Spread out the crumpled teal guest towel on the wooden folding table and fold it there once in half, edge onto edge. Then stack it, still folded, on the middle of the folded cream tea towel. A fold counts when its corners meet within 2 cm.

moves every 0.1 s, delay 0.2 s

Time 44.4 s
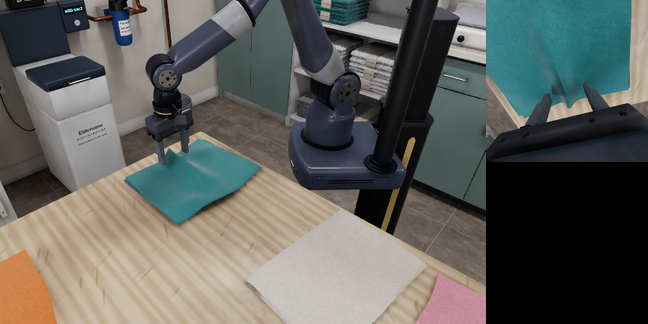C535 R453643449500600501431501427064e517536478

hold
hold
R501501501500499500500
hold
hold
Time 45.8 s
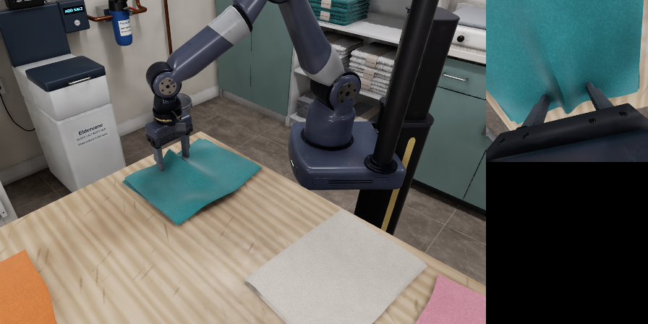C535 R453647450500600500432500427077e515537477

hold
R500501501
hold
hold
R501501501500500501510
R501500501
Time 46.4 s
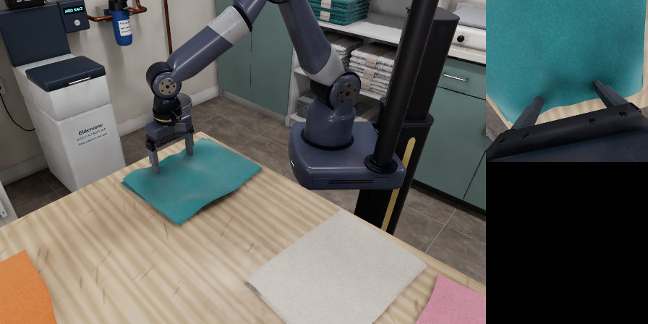C535 R453647450500600501432500427100e515537477

R501500501500500500500
hold
hold
hold
R501487500
R501474500500501500495
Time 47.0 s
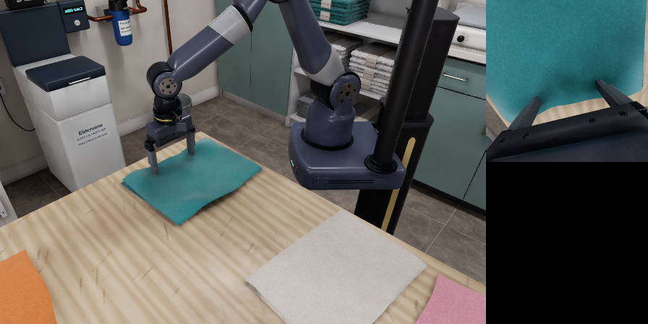C535 R453647450500600501432500427109e515537477

R505472495500505503495
R509478490499510505491
R512486486499513507500
R514495484499515507491
R514499483499517508500
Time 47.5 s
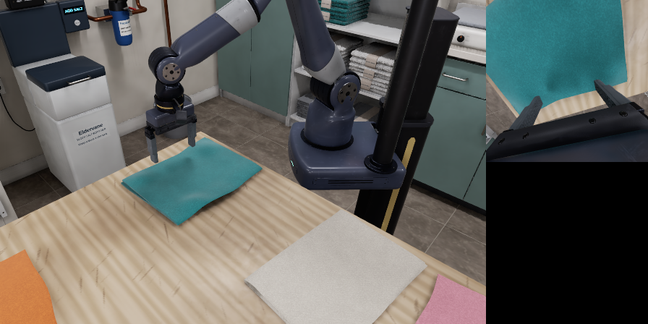C535 R455636448496600500426497433101e522533479

R514498483499517509494
R514498484498516508500
R514498484498517508493
R514499484499517508500
R515498483499516508493
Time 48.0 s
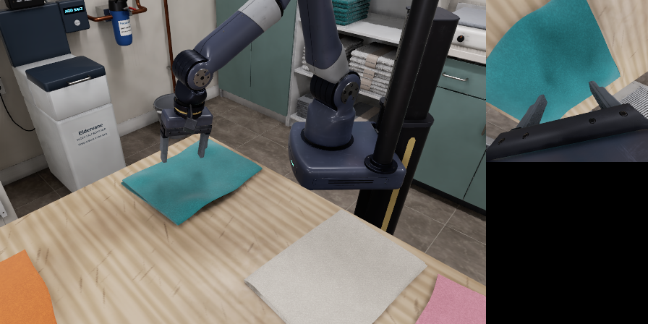C535 R462635438481598502411483458086e531529476

R514498484499516508500
R514498484498517508494
R514499485498517508500
R515499485499517508493
R515499485499516508500
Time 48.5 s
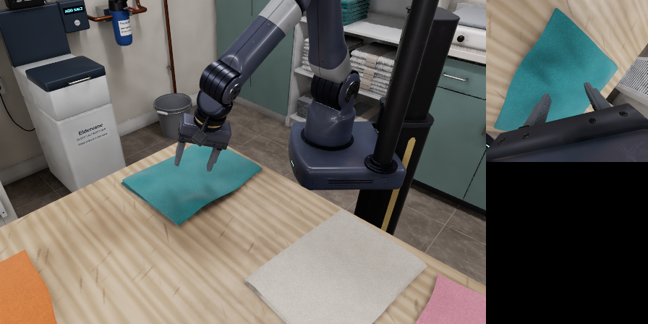C535 R470634429467594508406468488066e537528472

R514498485498516508493
R514498485498517508500
R515498485499517508494
R515498485499517508500
R515498485498517508494
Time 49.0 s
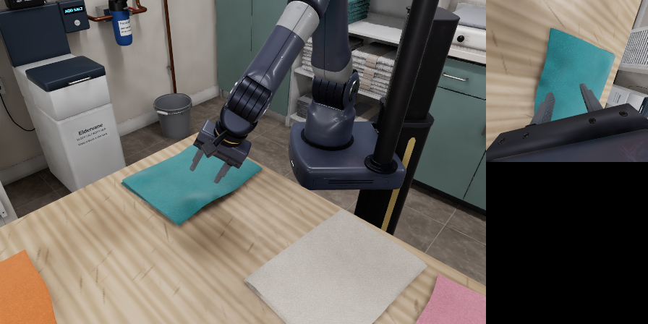C535 R478634420457589518413454518052e541530465

R514501486499516508500
R513505488500516509500
R511512490503515509500
R509517492506513509500
R507518494507511508500
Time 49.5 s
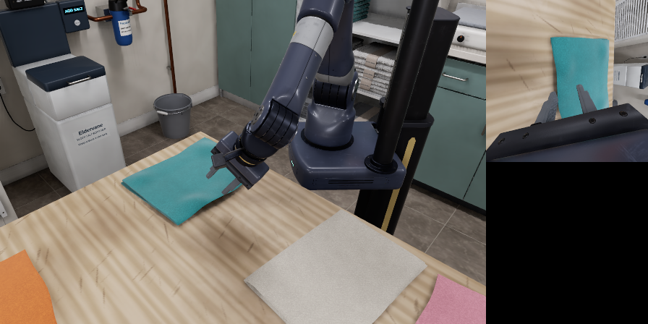C535 R485634412451581532431442544040e543534454

R505514496505508507497
R503508499503504504497
hold
hold
hold
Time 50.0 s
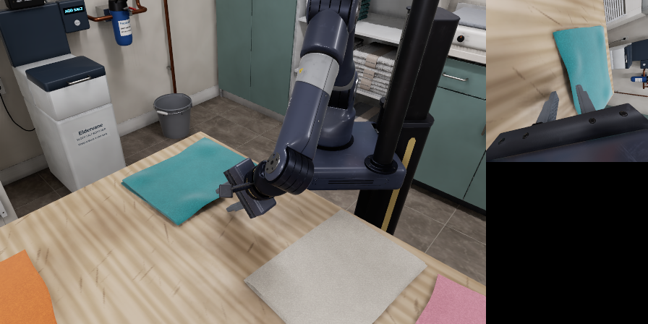C535 R489642409448571548448429548037e542544440

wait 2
R497501504
R493503507
R490503510
R488502512
R488500513
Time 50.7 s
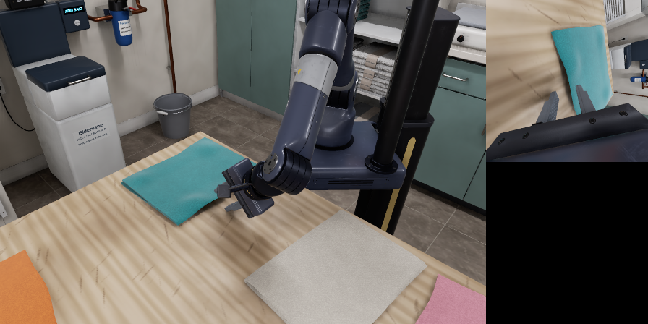C535 R487643410448571548448429548037e541545441

R488500513
R489499511
R492499509
R496499505
hold
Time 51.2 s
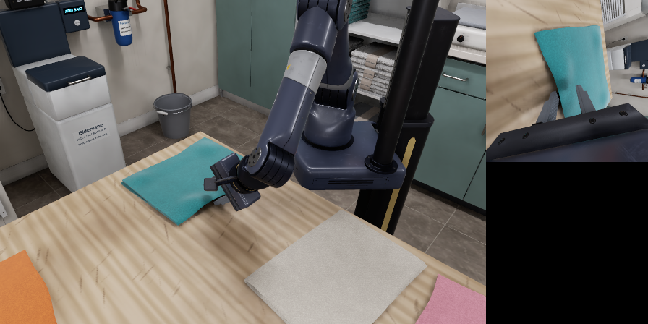C535 R481644416448571548448429548037e538543443

hold
hold
R500501502500501500464
R499502502
R499502502
hold
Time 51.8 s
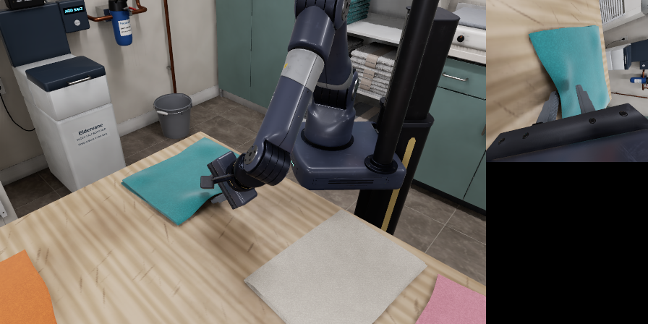C535 R480644417448571549448429548032e537543444

hold
hold
hold
hold
R505488497497500497500
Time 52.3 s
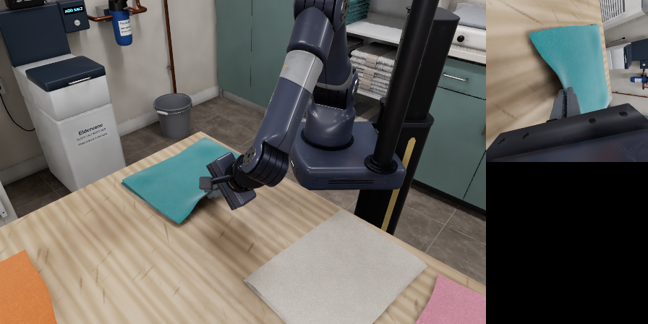C535 R479644418449571549448429548005e537544444

R510476493493500493500
R516467490491500491500
R521465486490500489500
R528471480490502490500
R535480476492504493500
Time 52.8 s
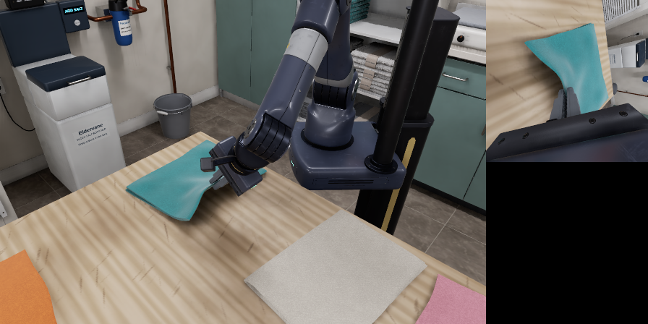C535 R484634414457580541442440555005e540538450

R539488473494505494500
R541491472495505495500
R542493473495505495500
R541494474495505495500
R535494477496505496500
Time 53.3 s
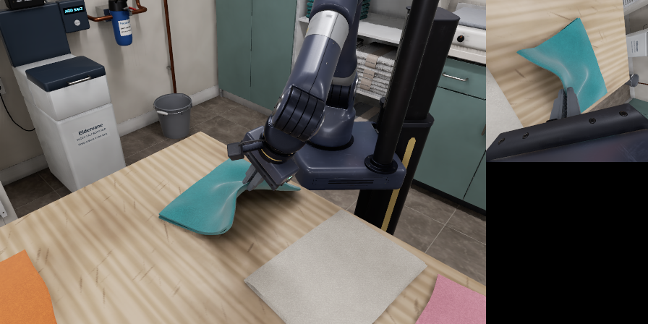C535 R504625399469589533440455566005e547534452

R526496483497504497500
R514498491
R504499498499500499500
R500499500499500499500
hold
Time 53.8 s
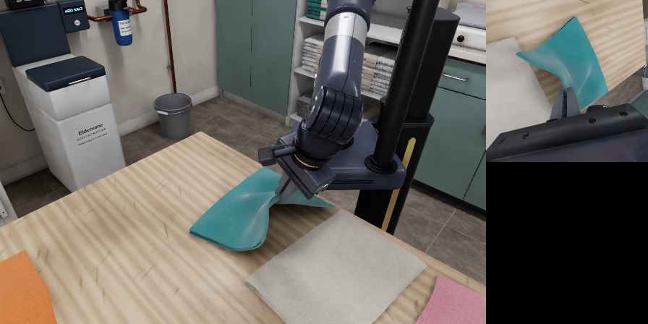C535 R519623390476592530442462572005e552536449

hold
hold
R509499493499500500500
R520498484498500499500
R528497475
R532497470498500498500
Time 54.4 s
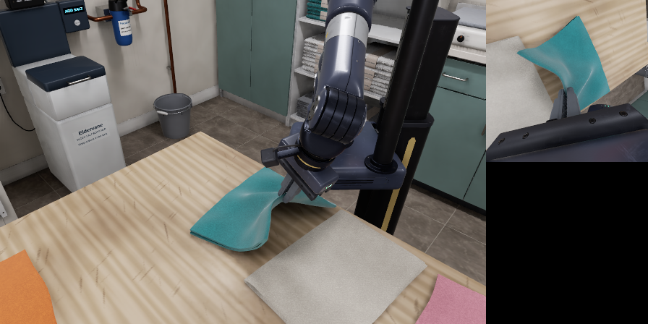C535 R521623387477593529442463572005e552536448

R533498465497500497500
R529499462496500497500
R525501459495500497500
R523502458495500496500
R523503457495500496500
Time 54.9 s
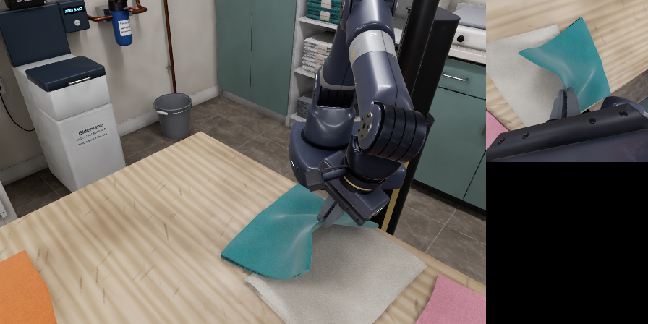C535 R538622369480595525440468574005e557543438

R522505458495500497500
R519512465497500498500
R516519474
R513525481
R511527487
